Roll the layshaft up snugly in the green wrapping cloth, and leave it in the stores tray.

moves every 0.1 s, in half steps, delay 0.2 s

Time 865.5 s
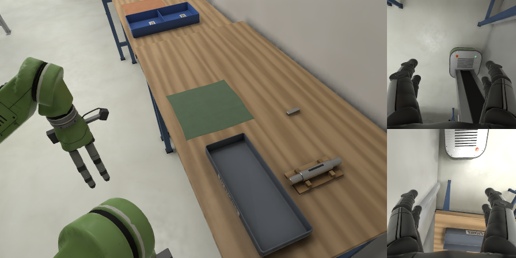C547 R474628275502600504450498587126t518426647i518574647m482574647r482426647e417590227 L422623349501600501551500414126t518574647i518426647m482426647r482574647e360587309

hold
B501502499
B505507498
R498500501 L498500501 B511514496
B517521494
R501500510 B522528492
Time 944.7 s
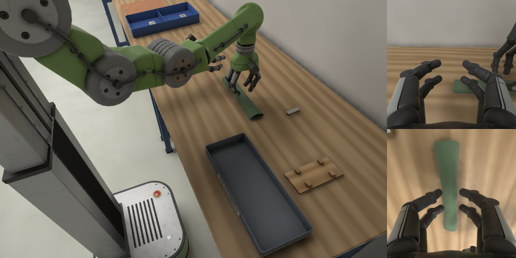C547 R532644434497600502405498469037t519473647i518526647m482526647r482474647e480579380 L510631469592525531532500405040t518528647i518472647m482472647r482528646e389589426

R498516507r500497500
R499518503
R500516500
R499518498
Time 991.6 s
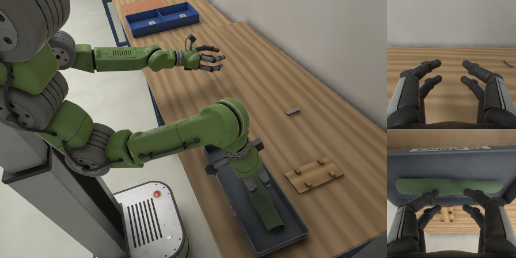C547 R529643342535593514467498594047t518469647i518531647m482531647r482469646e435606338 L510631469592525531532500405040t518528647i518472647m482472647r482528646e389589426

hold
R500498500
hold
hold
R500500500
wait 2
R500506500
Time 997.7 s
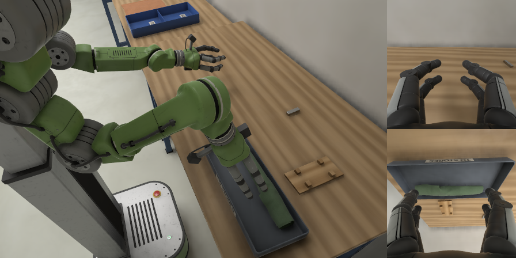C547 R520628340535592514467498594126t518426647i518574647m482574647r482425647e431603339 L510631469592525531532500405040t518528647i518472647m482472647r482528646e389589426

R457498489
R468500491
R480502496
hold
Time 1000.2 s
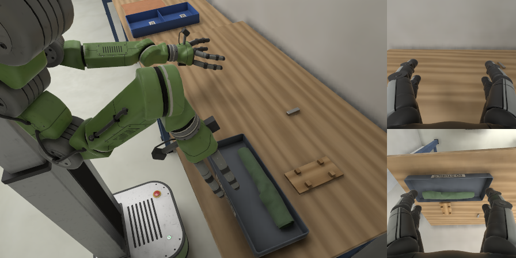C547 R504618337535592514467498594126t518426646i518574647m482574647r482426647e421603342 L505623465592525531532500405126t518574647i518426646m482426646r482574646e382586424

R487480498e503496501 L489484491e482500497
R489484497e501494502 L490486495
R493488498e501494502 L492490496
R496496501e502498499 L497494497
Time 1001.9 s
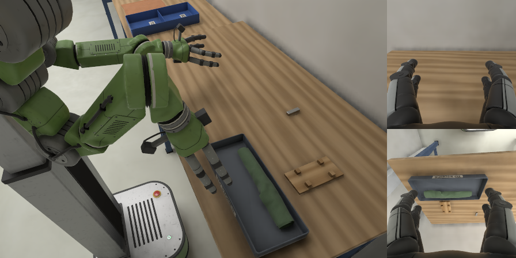C547 R500612337535593514467498594126t518426646i518574647m482574647r482426647e420601342 L501618463592525531532500405126t518574647i518426647m482426646r482574647e377586424

hold
hold
hold
hold
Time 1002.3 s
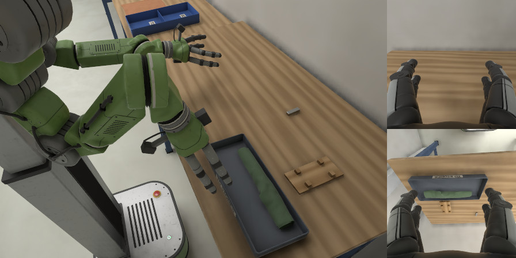C547 R500612337535593514467498594126t518426646i518574647m482574647r482426647e420601342 L501618463592525531532500405126t518574647i518426647m482426646r482574647e377586424

hold
hold
hold
hold
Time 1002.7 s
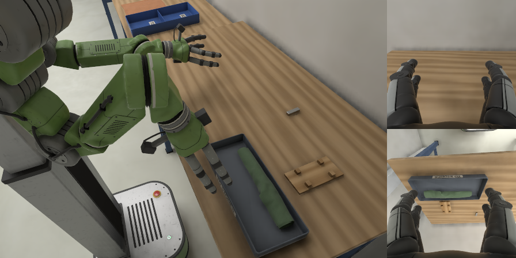C547 R500612337535593514467498594126t518426646i518574647m482574647r482426647e420601342 L501618463592525531532500405126t518574647i518426647m482426646r482574647e377586424

done
